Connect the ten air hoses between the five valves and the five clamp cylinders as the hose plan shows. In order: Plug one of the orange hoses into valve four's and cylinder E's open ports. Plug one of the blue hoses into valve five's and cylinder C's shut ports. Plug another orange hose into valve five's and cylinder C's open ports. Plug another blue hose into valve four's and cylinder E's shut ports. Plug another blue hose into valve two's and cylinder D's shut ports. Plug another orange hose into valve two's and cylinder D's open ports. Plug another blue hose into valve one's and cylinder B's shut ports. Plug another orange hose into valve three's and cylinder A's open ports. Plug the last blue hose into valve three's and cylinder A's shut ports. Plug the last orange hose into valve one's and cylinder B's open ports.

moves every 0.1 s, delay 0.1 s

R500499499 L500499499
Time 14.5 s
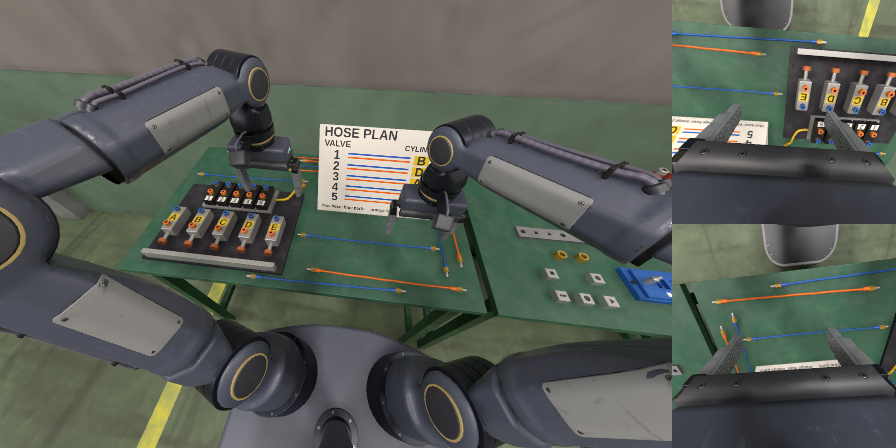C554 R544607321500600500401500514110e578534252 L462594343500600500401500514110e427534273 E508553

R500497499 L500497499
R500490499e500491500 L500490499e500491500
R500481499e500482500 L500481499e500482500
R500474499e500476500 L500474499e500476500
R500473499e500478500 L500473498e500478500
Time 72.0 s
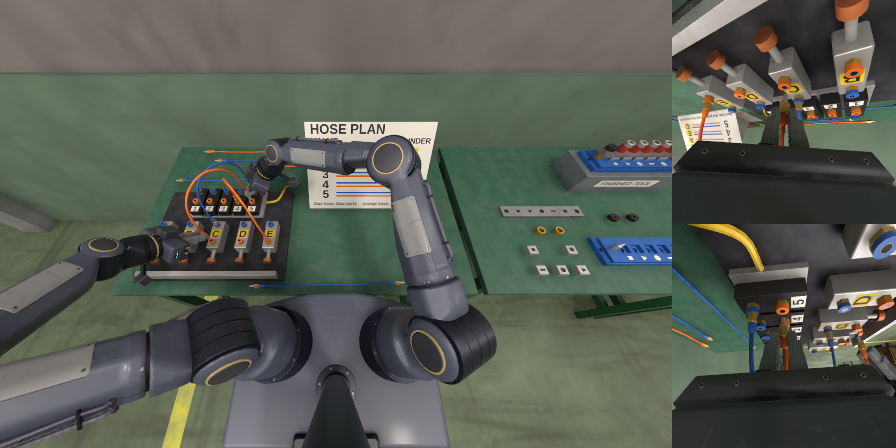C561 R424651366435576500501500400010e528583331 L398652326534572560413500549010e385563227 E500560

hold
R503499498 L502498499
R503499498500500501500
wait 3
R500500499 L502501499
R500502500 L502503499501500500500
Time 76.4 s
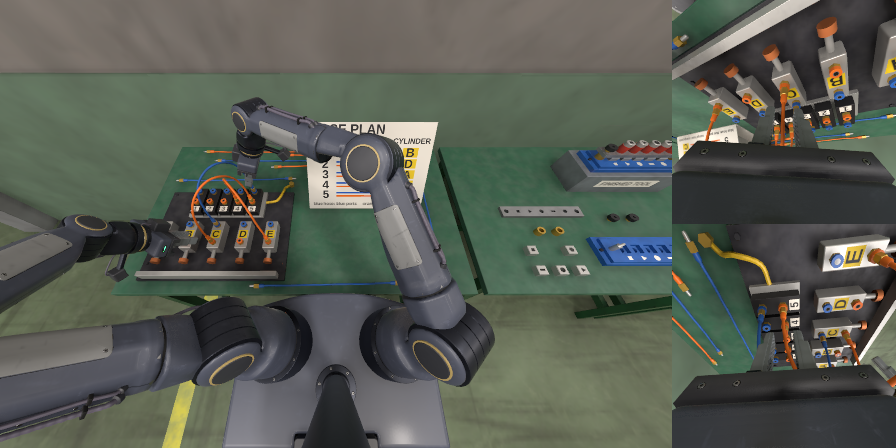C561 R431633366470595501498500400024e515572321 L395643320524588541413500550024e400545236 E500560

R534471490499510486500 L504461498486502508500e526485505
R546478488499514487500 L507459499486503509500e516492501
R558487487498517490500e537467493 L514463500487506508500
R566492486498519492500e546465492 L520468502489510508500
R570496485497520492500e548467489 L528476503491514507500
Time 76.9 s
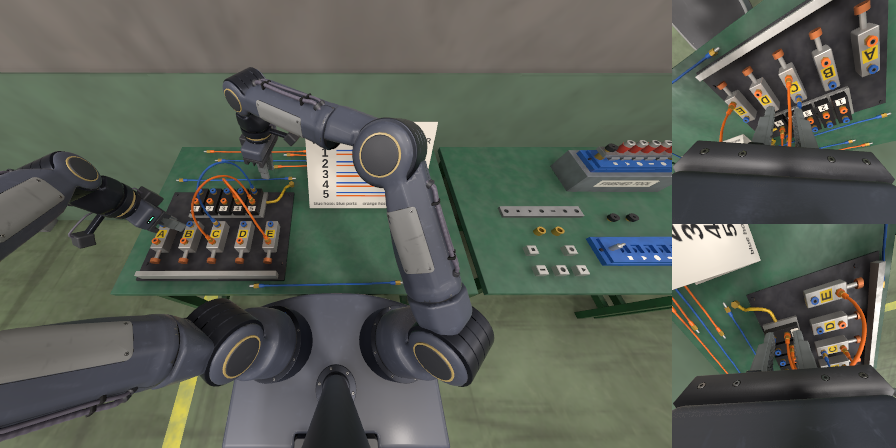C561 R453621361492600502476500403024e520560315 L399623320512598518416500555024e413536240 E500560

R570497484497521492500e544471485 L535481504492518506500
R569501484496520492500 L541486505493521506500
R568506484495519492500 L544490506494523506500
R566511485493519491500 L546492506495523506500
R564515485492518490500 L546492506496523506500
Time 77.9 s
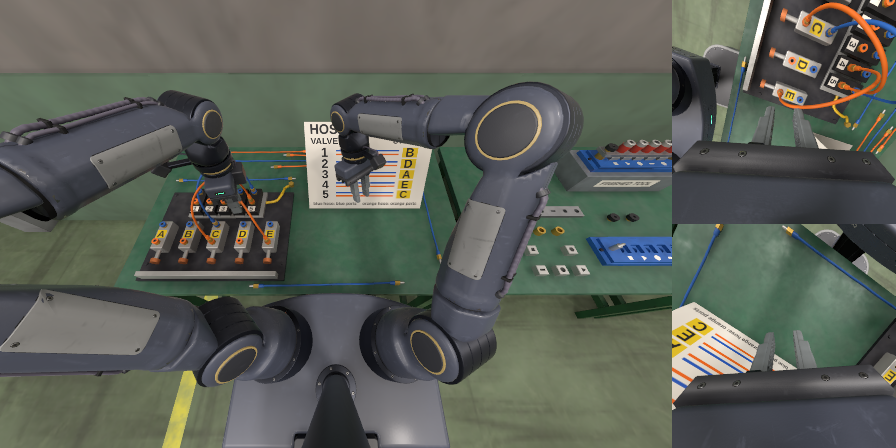C561 R520633346519595474420500440024e553544305 L440615328492600498477500597024e421532257 E500560

R562523485487517492500 L538518513500521501540
R562523485486517493500 L538522514500521501540
R561523486486517494500 L538523515500520501528
R562523486486517495500 L538524515501520500500
R563523486486518495500 L538524515501521500500e532503528
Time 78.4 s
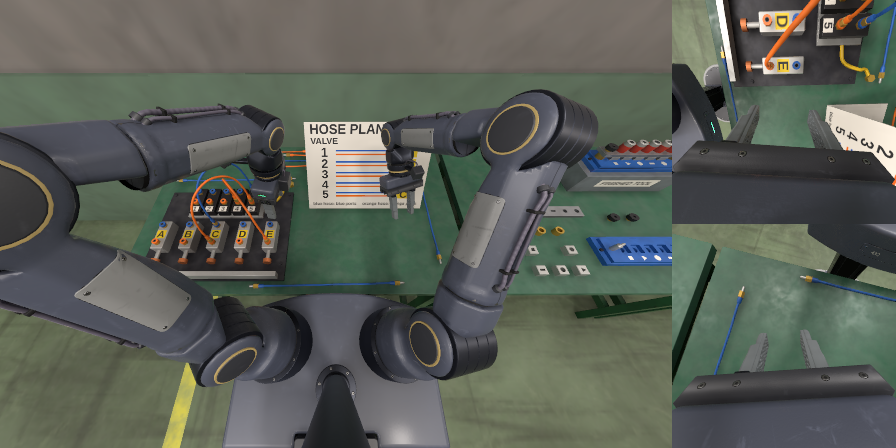C561 R552645339518583447406499467042e563549310 L460625336489599501515501599064e435530271 E500560

R559523486487516496500 L537524515501521500500e532505527
R555524486487515497500 L537524515501521500500
R544525486489512498500 L536523514500520500500
R535525486492510499500 L535522514500519500500
R524522488495507499500 L530520512501517500500
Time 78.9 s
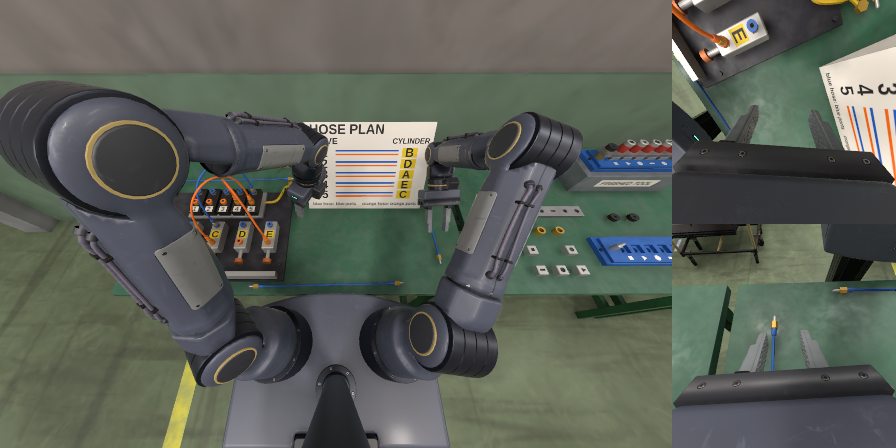C561 R580658332505567426400500494042e574562318 L479638344490599505550501587066e450533285 E500560

R514519490497504499500 L524516509501514500500
R506515492 L518511506501510499500
R501510495500500500500 L512507505501506499500
R499504496 L505503502501504500500
R499501498 L501501500500502500500
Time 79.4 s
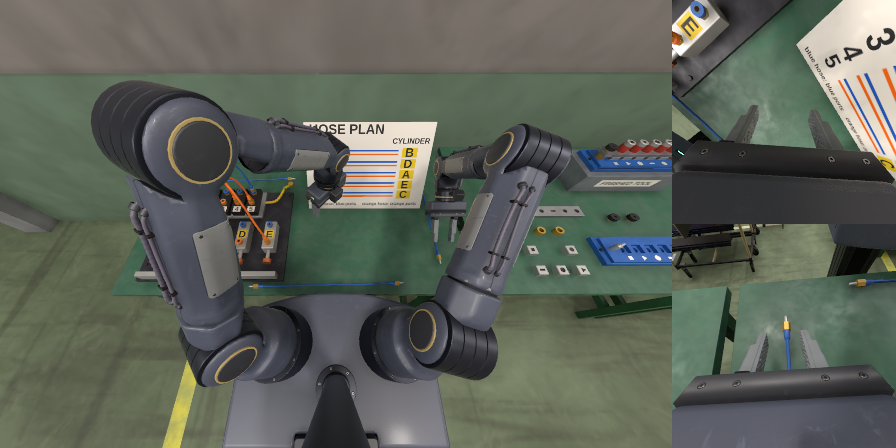C561 R585666328501564423400500499042e579570321 L490645348491599508566500575066e458538293 E500560

hold
hold
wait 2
R498499499
R497499499 L497500499
hold
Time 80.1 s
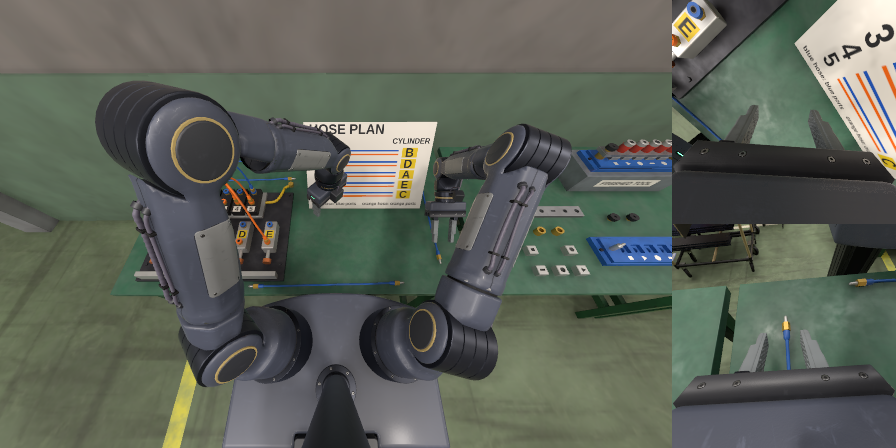C561 R585667328501564424400500499042e579570321 L490645348491599508566500575066e459538294 E500560

hold
hold
R499503496500500500480
R499507492
R499512487
R499515484499501500500
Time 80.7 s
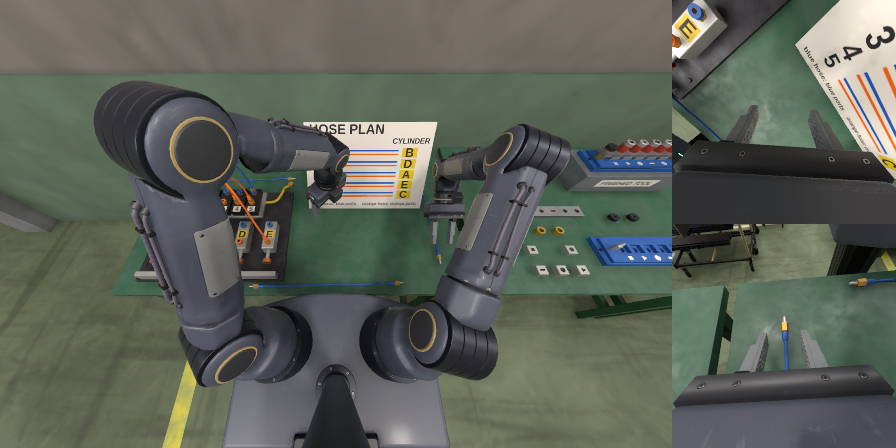C561 R585668327501564424400500499042e579570321 L489645348491599508566500575066e458538294 E500560

R499516486
R499515491
R499511495
R499507497
hold
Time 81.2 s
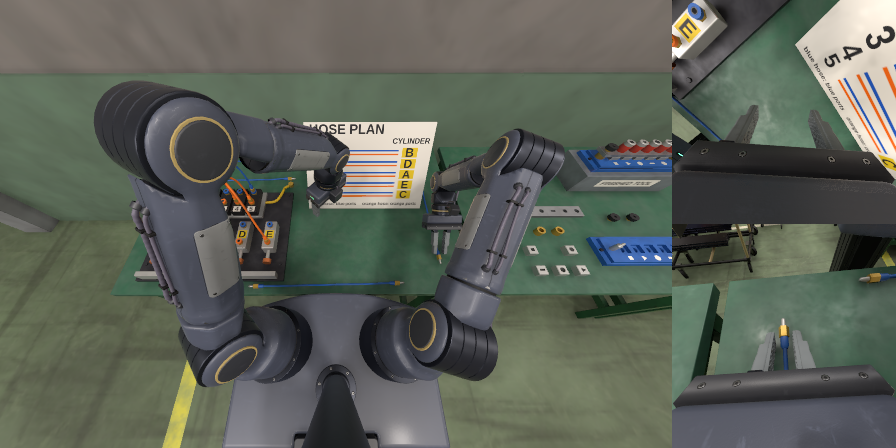C561 R585676321500564423400500500022e580573323 L489645348491599508566500575066e458538294 E500560

hold
R499499499501500500478
hold
hold
hold
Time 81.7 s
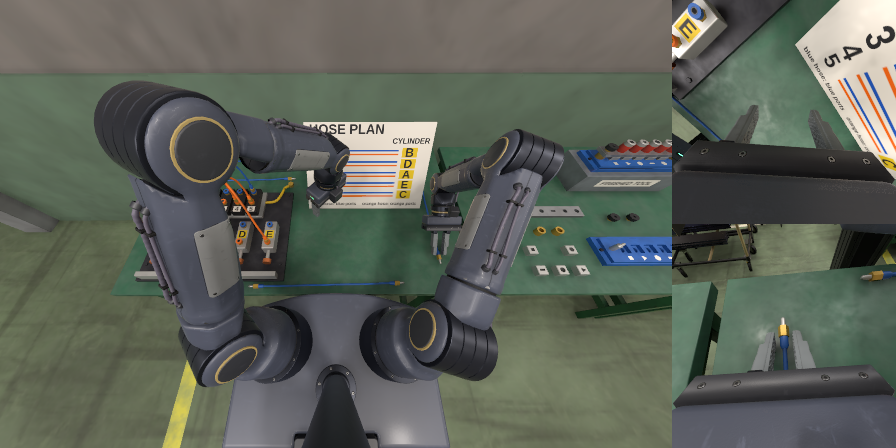C561 R585677321500564423400500500022e580573323 L489645348491599508566500575066e458538294 E500560

hold
hold
hold
hold
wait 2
R500496499 L505497498501502501500
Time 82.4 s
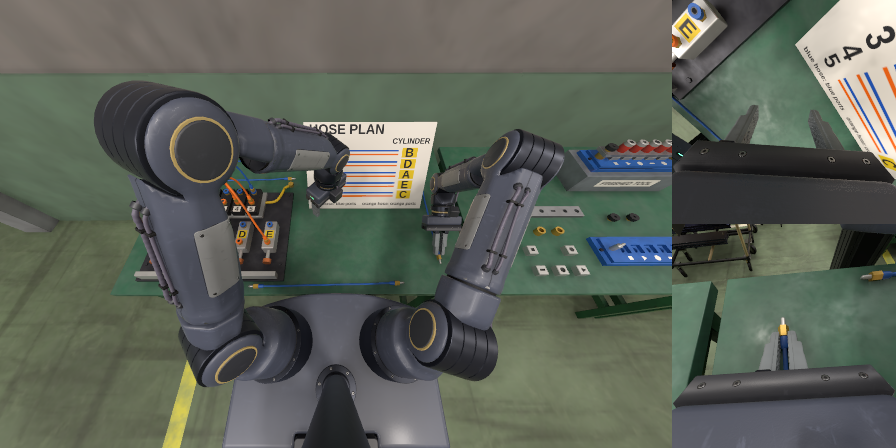C561 R585677321500564423400500500010e580573323 L489645348491599508566500575066e458538294 E500560

R500492498501500500500 L512494498503504503500
R503488494504499500500 L523489497505507505500
R506485490507498500500 L532485496508510507500
R510481484512496500500 L544480494510515508500e532499482
R514479479517494500500 L553477493513518510500
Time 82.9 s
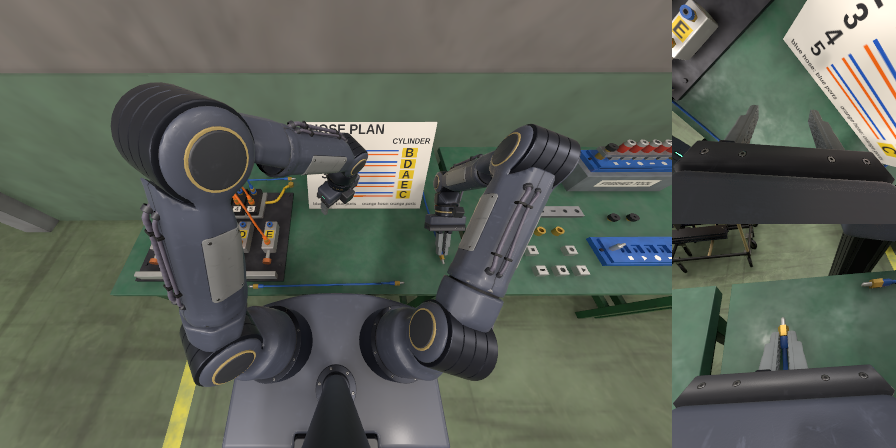C561 R586673319501568427400500498010e581567318 L498641347486598515573500568066e465537291 E500560

R518479472522494501500 L557476493514519510500
R519480467525494502500 L561479494515520508500
R517480461525495503500 L562486497514520506500
R512480457524496503500 L561495500512519505500
R507479452522498503500 L562505504509518503500
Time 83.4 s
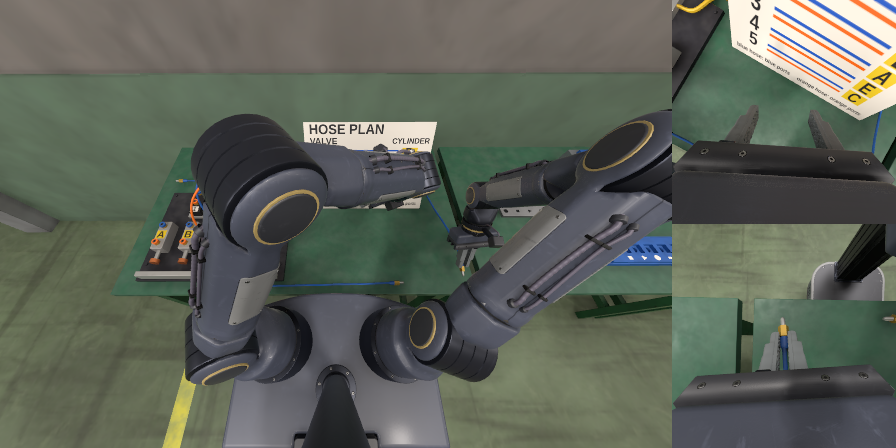C561 R595663305505591458401500488010e584543288 L528631345481588544592500540066e483540281 E500560

R503478449520500502500 L562514506508518501500
R500478450518502502500 L562521509506518500500e539532503
R497479452516503502500 L564526510505518500500
R496483460513503501500 L562527511505517500500
R497487470510502501500 L557528512504516499500
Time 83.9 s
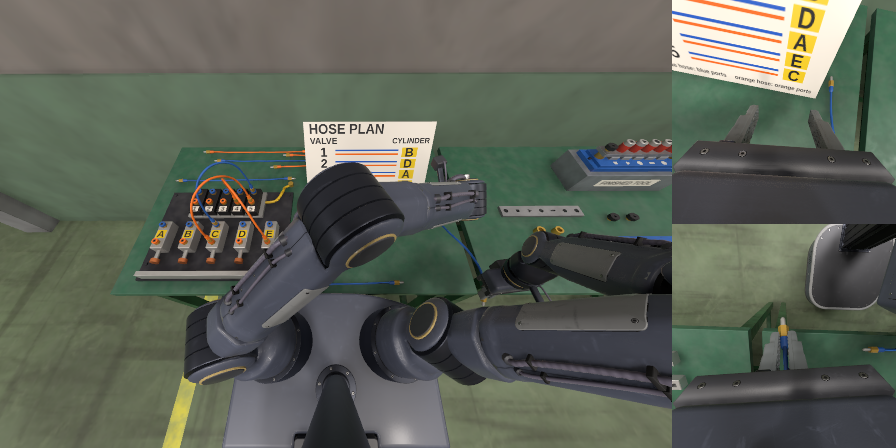C561 R597652280501600493401500488010e571531244 L561638349494581559600501509066e503554282 E500560

R498491480506501501500 L549529513503514499500
R499495489503501501500 L538527513503511499500
R499497495 L527524512502508499500
L517519510501505499500
R499499499 L507513508501503499500
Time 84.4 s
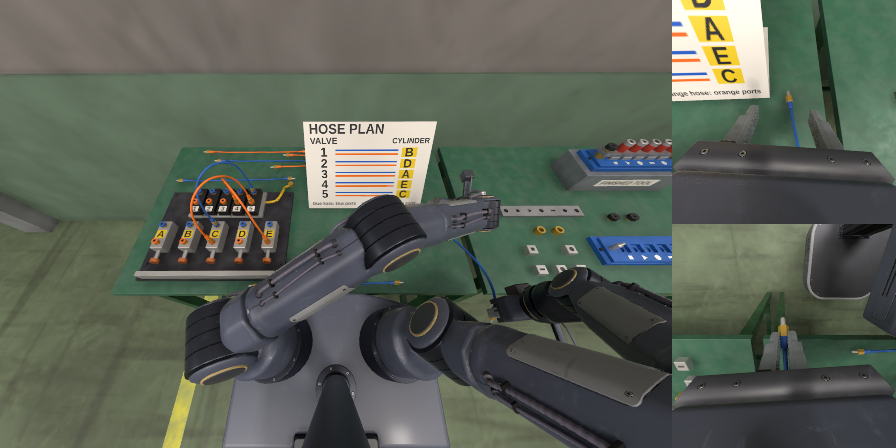C561 R596648271499600504400500491010e560532229 L584653355507577563599501487066e516574287 E500560

L501509505
L499504502
L499501500500500499500
hold
hold
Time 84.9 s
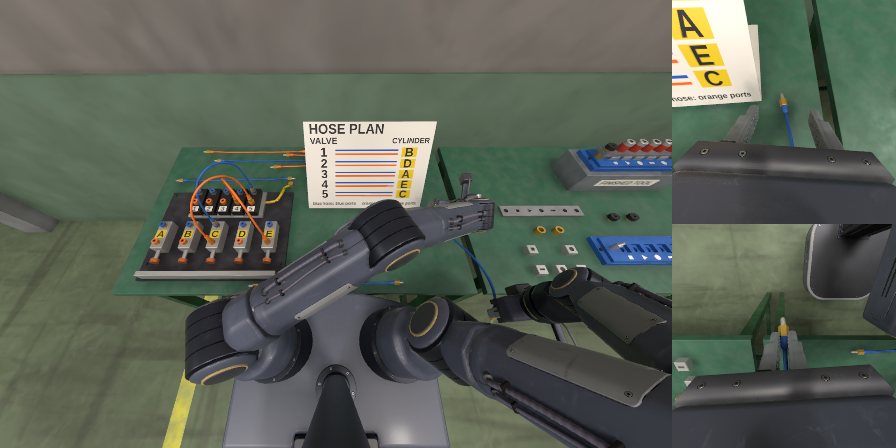C561 R596648270499600503400500491010e560532229 L587657357510577563599500485066e517578289 E500560

L500506503499504500469
L501515506497508500500
L501525511495512501500
L502530514495514501500
L503529514496511501500
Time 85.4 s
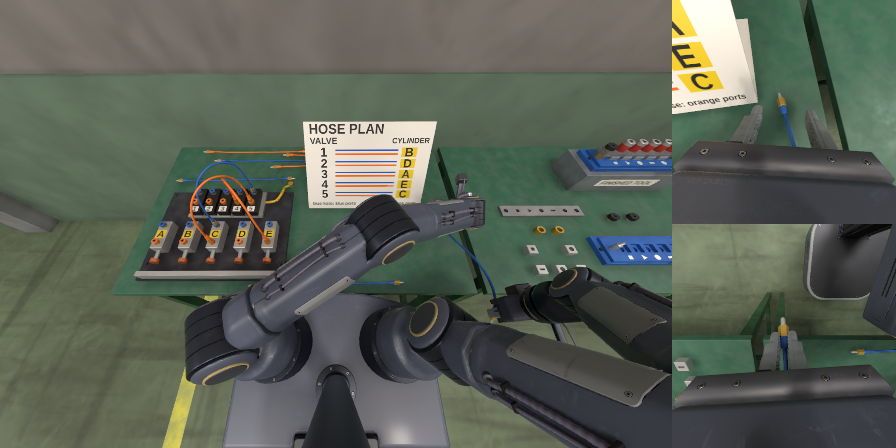C561 R596648271499600503400500491010e560532229 L587663360515579559597500475049e516581293 E500560

L503521510498506500500
L502515506
L500511503
L500507501
L500504501
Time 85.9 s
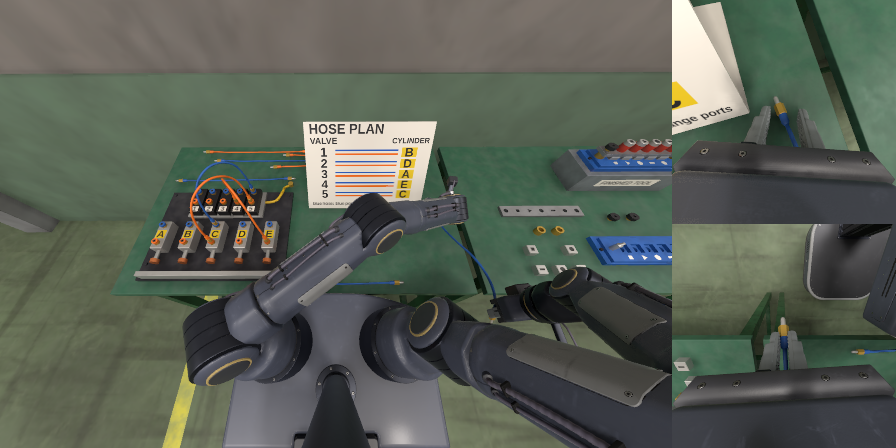C561 R596648270499600503400500491010e560532229 L589674365521582554594500465035e515590300 E500560

hold
hold
hold
L499499499500500500465
hold
hold
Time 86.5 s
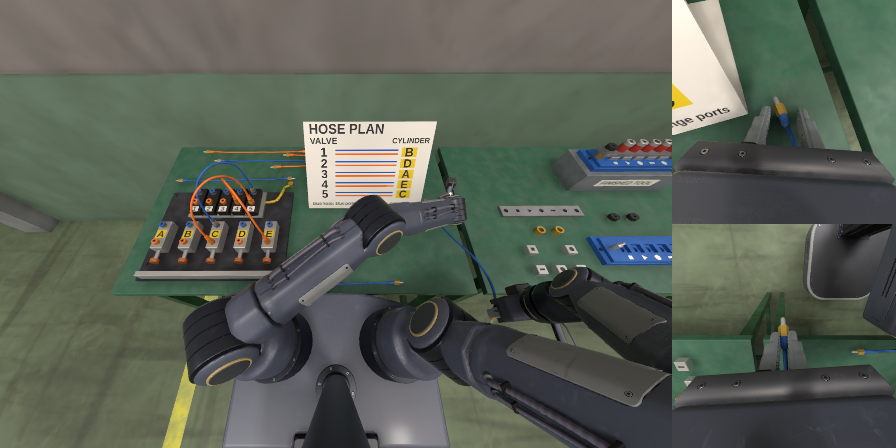C561 R596648271499600503400500491010e560532229 L589675365521581554594500465035e515591301 E500560

hold
hold
hold
hold
hold
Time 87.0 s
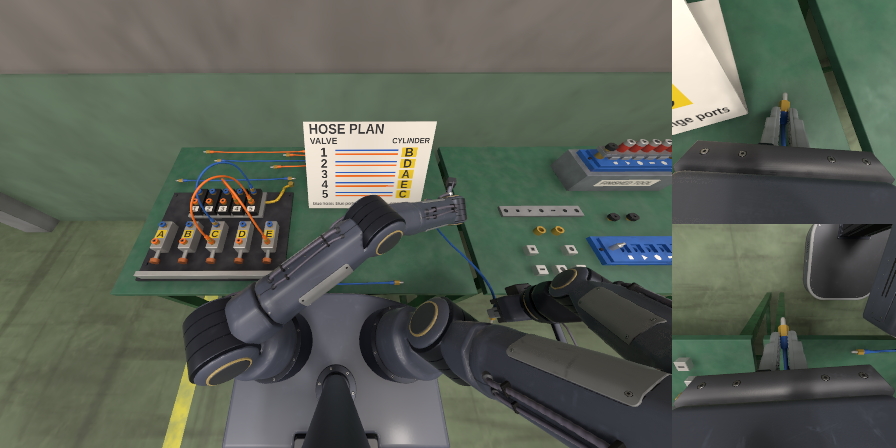C561 R596648271499600503400500491010e560532229 L589675365521581554594500465010e515592301 E500560

L499499499
hold
R498498500 L499497499
R497496502 L499494499
R495494504500499499500 L498489499
R493491507500498500500 L494482499
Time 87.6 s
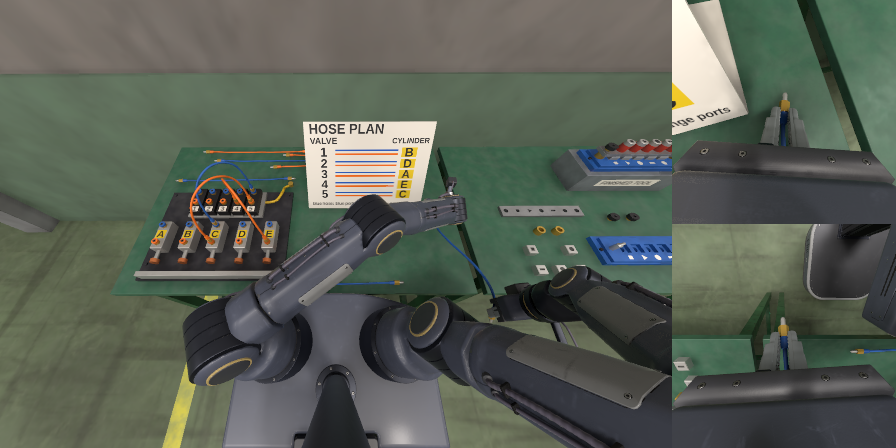C561 R595648271499600503400500491010e560532229 L589675365521581554594500465010e515591301 E500560

R489488511500498500500 L490472500500499500500
R486485515500497500500 L484462501499498501500
R484483517499497500500 L478454502499497501500
R483481518499497500500 L471449502498496501500
R483481519500497500500 L466446502498495501500
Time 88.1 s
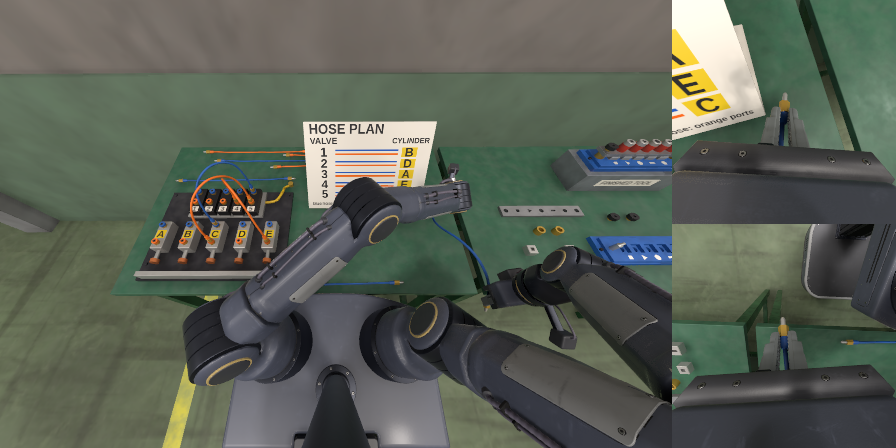C561 R590641278500600502401500486010e558533224 L583659366519582554594500467010e509577300 E500560

R482480520500497500500 L463443503498494501500
R482480520500496500500 L461442504497494501500
R481481520499496500500 L461444504497493501500
R478482520500496501500 L459448503497493501500
R473484520500496501500 L455456503496490501500
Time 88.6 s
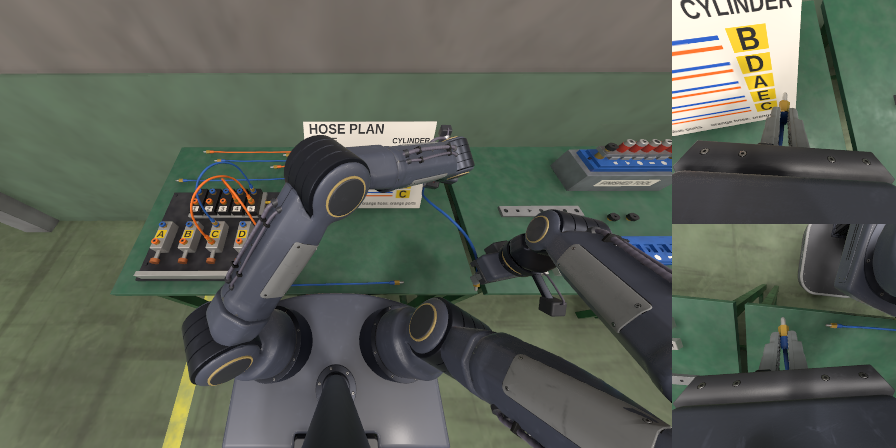C561 R582632288501600501402501480010e560534223 L565631368513584552597500476010e493556299 E500560

R465484521501495500500 L449462504494487501500
R457486522501494500500 L444473505493484501500
R451488523502494501500 L439482505492482501500
R446490524503493502500 L436490505491479500500e474487499
R441490524503493502500 L433494504490477499500
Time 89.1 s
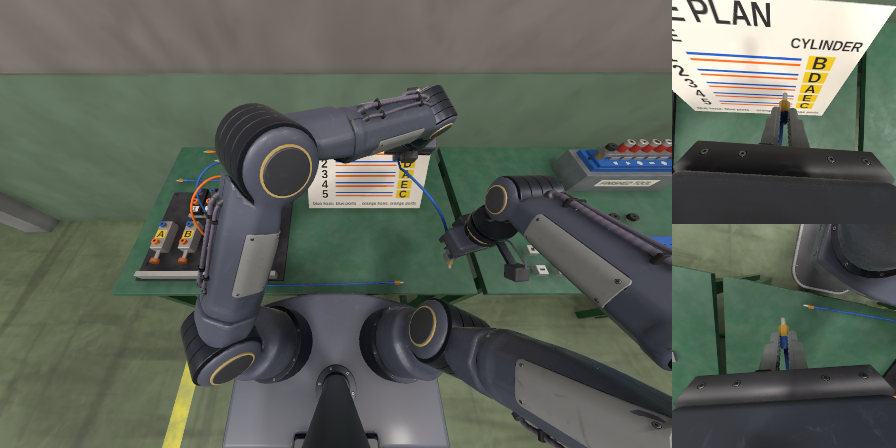C561 R563624299500600502404501471010e567534227 L539614370501589545600499500010e477545298 E500560

R439490524503493502500 L432496504490476499500
R438491524503492502500 L430496505490476498500
R438491525503492502500 L430496505490477497500
R438491525503492502500 L431496504491477496500
R438491525503492502500 L431496503491476496500
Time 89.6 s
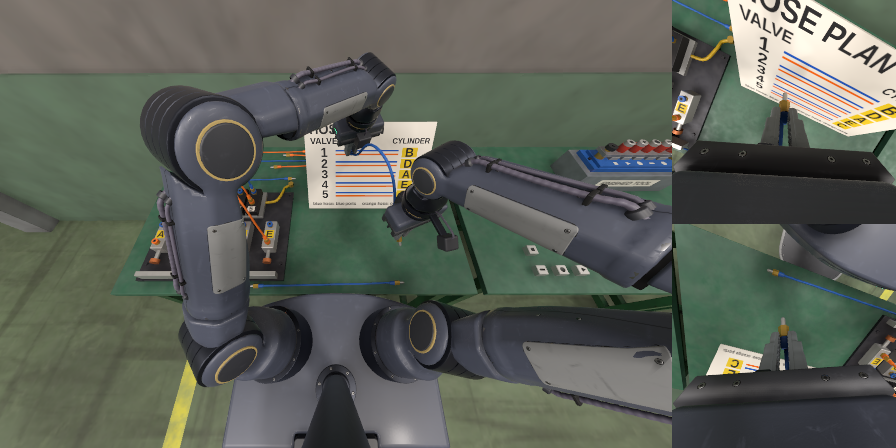C561 R533620312498600506409500459010e576532249 L505612373489596526592499540010e462541298 E500560

R439491524503492502500 L432496503492477495500
R440491524503493502500 L434496503492477494500
R440491524503493502500e478513564 L434496503493477493500e474500501
R439490524503492502500 L432496503493477493500e475502501
R440491524503492502500 L433496503494477492500
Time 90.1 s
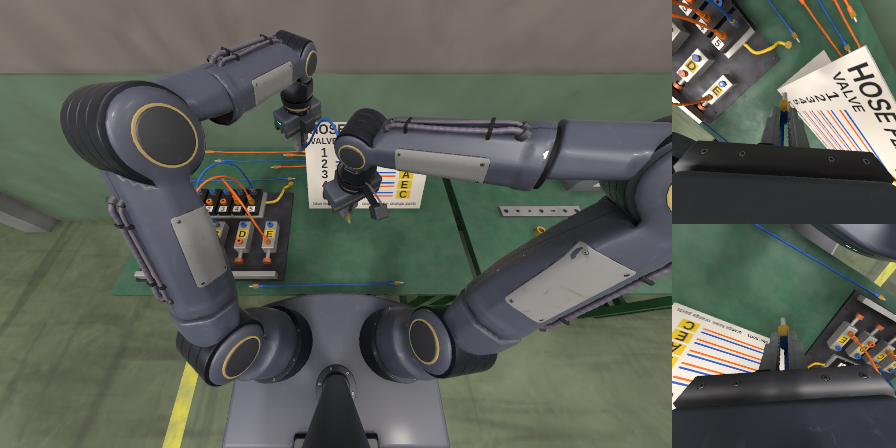C561 R502615325494599510415500447010e573536285 L470611375492599507567500574010e446540298 E500560

R439491524503492502500 L432496503495477492500
R440491524503493502500 L434496503496477492500
R442491524503493502500 L436496503496478492500
R443494523503493503500 L436498503497477491500
R449501519505494504500 L442503503498480489500
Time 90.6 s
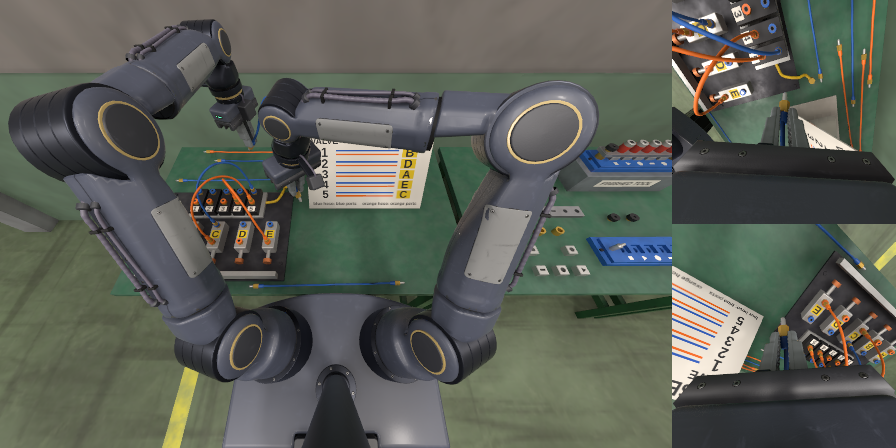C561 R471610338489599513423500436010e551544306 L435609377507600498532500595010e432542300 E500560

R455510514508494507500e472515514 L449510502498482487500
R464522509510495509500 L461521500498486485500
R473533504512497512500 L473532499499489483500
R481544498514499514500 L485544498499493480500
R489548493515499515500 L494549498500497479500
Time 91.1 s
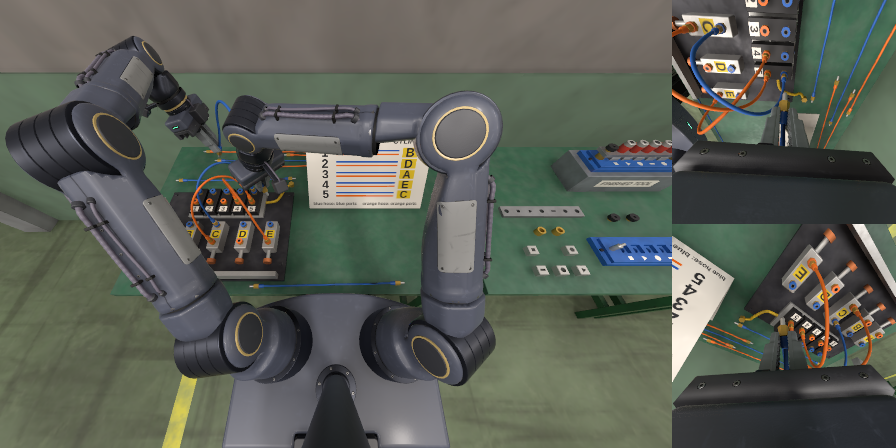C561 R448619345476594525429501430010e538551312 L411617378532595499502500600010e418551304 E500560

R494549492513499514500e492496494 L499551498500499480500
R496543493511499512500e484497494 L502546497501500483500
R499538494508500509500 L503540497501500487500
R500532494506500507500 L502534498500500490500
R501524496504500504500 L502525499500500494500
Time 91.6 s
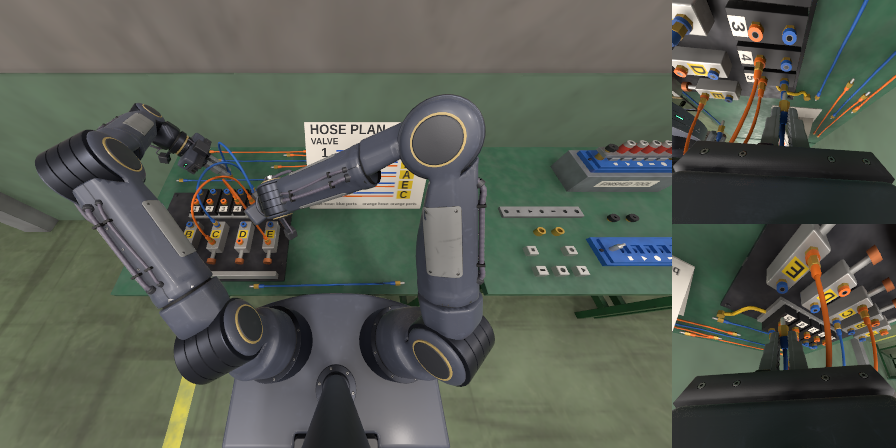C561 R444642343457579544429501429010e531549308 L410642377561579500500500600010e405566311 E500560

R502515498502500503500 L502516499500500497500e498513507
R503510499501500502500 L502510499
R502506499 L501506499500500499500
hold
hold
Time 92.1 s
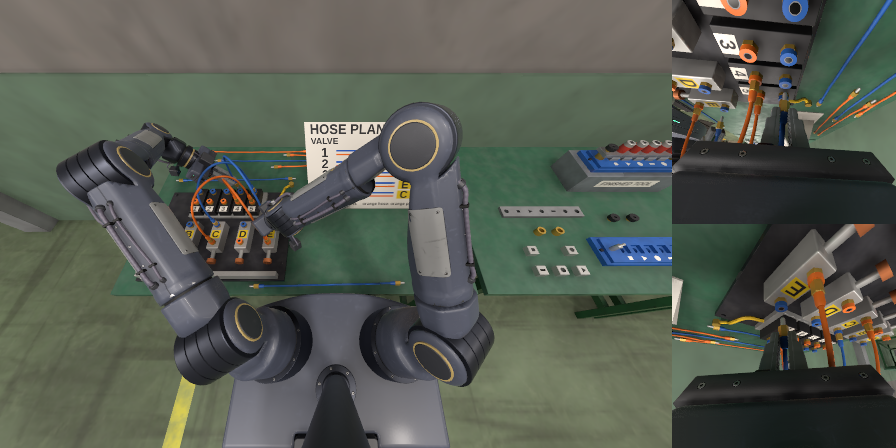C561 R444651342453575547429500429010e527552310 L410651377566575500500500600010e403573314 E500560

hold
hold
hold
R502499500 L502499499
R503499500 L503499498
hold
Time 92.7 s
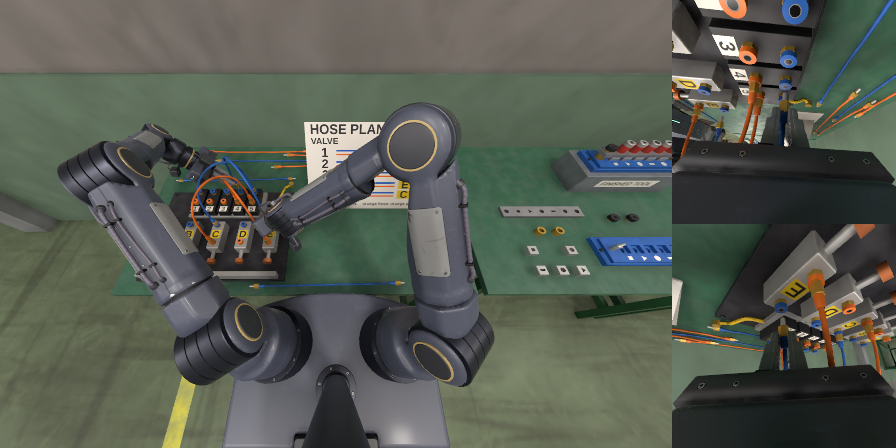C561 R444651342453575547429500429010e527552310 L410651377566575500500500600010e403573314 E500560

L502498499
R501500498
hold
L501500499
R501502499 L501502498
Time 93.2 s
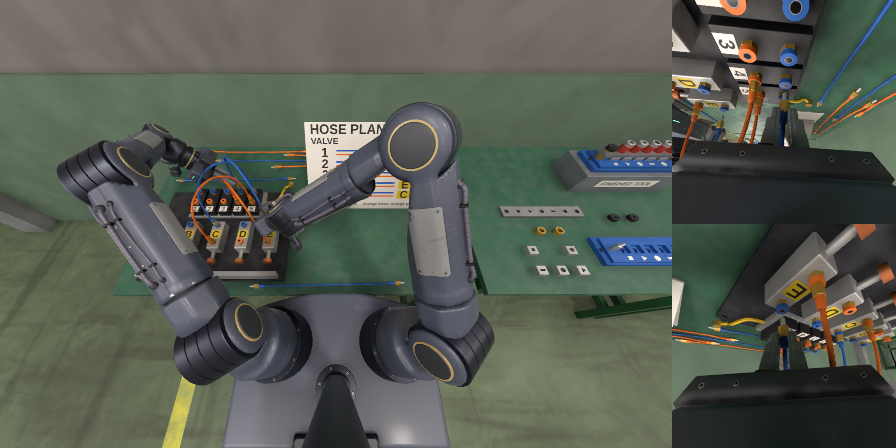C561 R444651342453575547429500429010e528552310 L411651377566575500500500600010e403573314 E500560

R501505499 L501504498500500499500
R500508499 L501507499
R500510499 L501509499
R501512499 L501510499
R501512499 L501512499
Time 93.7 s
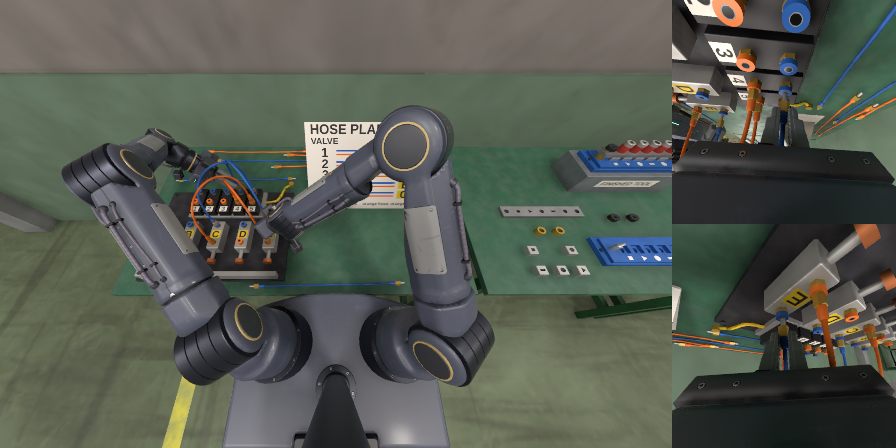C561 R444655342453575547429500429010e526554312 L411655377567574500500500600010e402575314 E500560

R501515498 L501515499
R501517499 L501516499
R501518498 L501516499
R501516499 L501517499
hold
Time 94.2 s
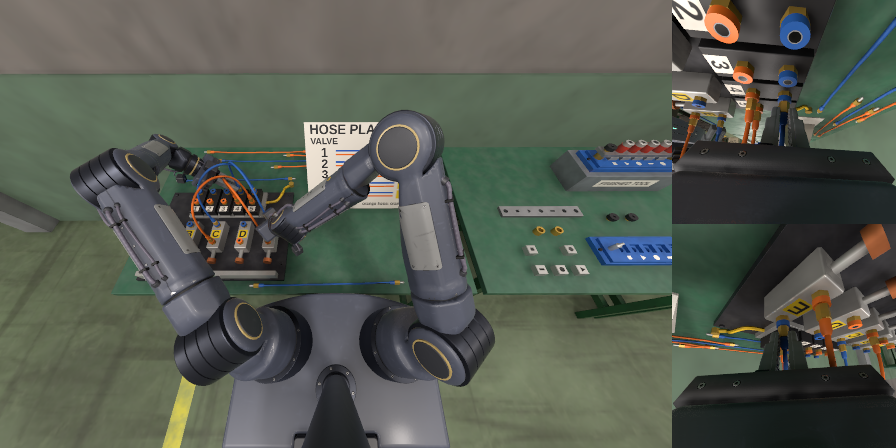C561 R443658343452573549429501429010e525559317 L410658378568573500500500600010e400578317 E500560

hold
R501508498497499498514 L501507499499499502514
R501502498 L502502499
R501501498497500498500 L502501499
R501500498 L502499499
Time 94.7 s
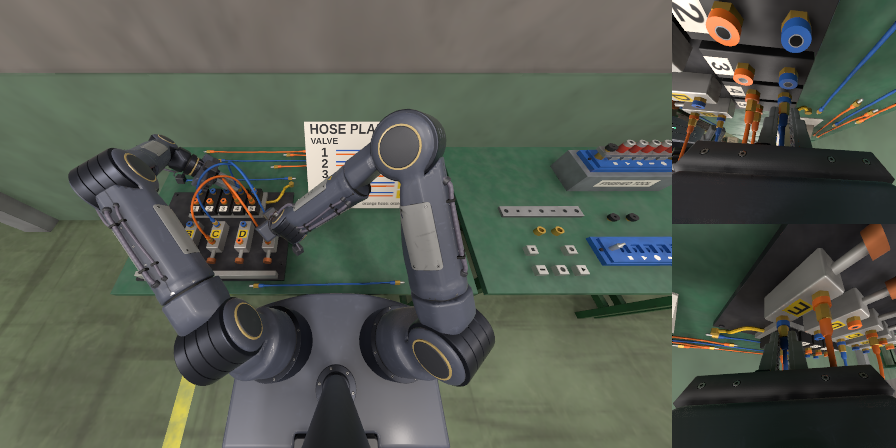C561 R444658342452574548430500429012e526558316 L411659377568573500499501600021e401578315 E500560

R502496497498500498500 L498494498501500503500
R505492495497500497500 L496490498501501505500
R508486493495500495500 L494485498500500507500
R509480493493500493500 L491479499500500510500
R508471494491500491500e516487493 L490471498500500513500
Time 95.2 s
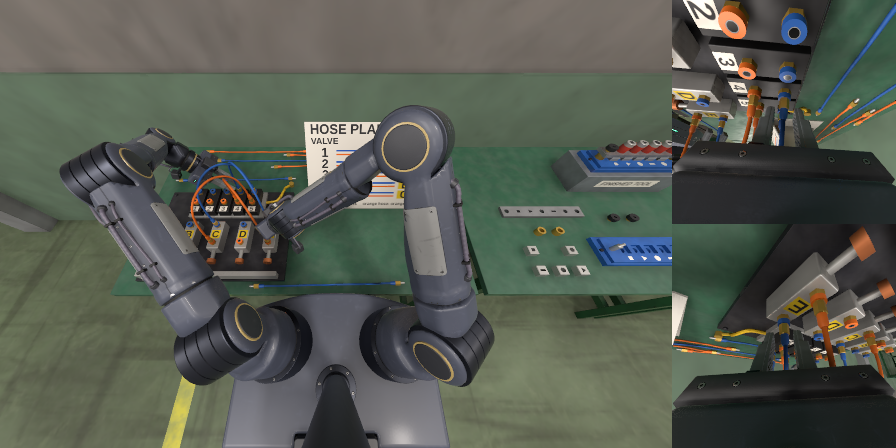C561 R446655340457580543429500429024e526554311 L408655377562579500499500600024e403574314 E500560

R508466495489500489500e523497505 L492465499500500515500
R511463496487499487500e524503511 L495457499500500517500
R515459497486498485500e520506511 L497447498500500520500
R523462497485497485500 L499439497500500521500
R533469496485495485500 L502436496500500522500
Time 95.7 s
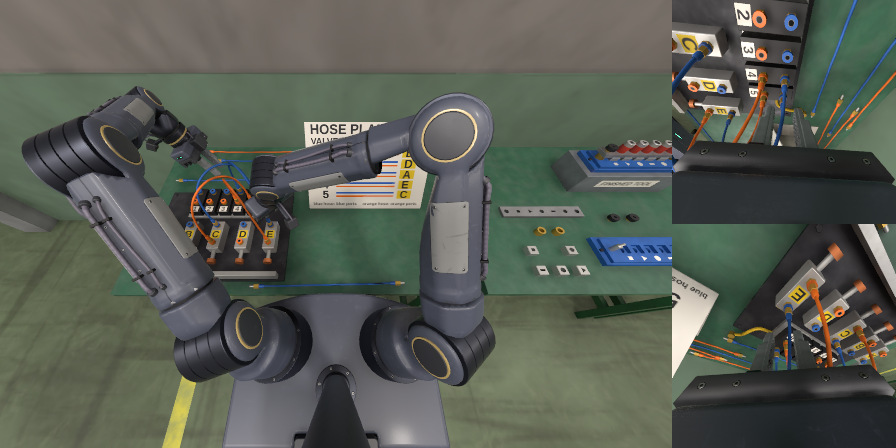C561 R451636339476594524431501428024e536551311 L405633377535593501499500600024e412557308 E500560

R546481495487493486500 L506439492500502521500
R557492492489492487500 L510448485500503518500
R567501490490490487500 L515460475500506515500
R572506489491489487500e537498497 L520473466500508511500
R575508489492489486500e538498495 L523486459500510507500
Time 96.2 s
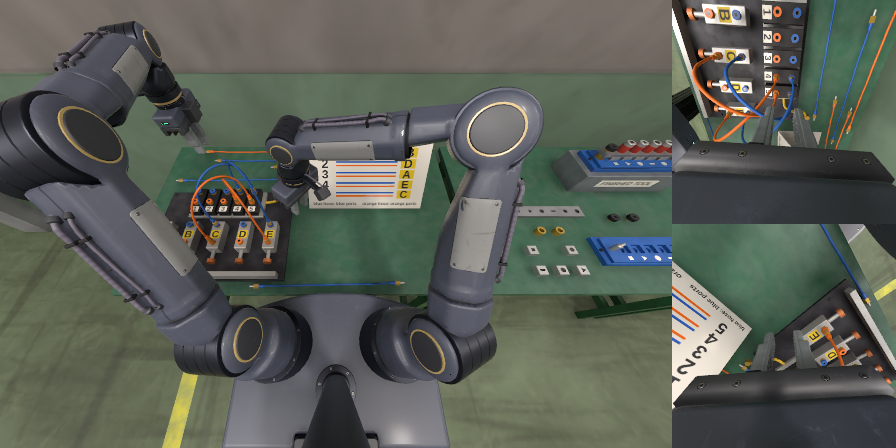C561 R477630335496600502442500419024e549550312 L409607369504600500505499600024e424542295 E500560

R575509488492489486500 L525497456500511504500
R571509489493490487500 L523503460500510502500
R571509490493490487500 L519504467500508501500
R562507491495491488500 L513502478499505500500
R554506492496492489500 L507502487499503499500
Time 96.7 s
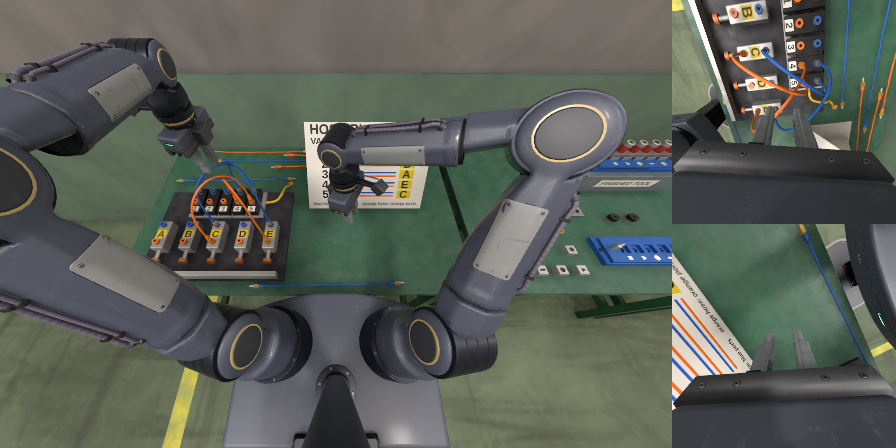C561 R513634331519598491458500409024e567547306 L419606351498600501522499598024e424533274 E500560

R540505494497494492500 L503501494
R527503495498496494500 L501500497
R515502497499498496500
hold
R502500499
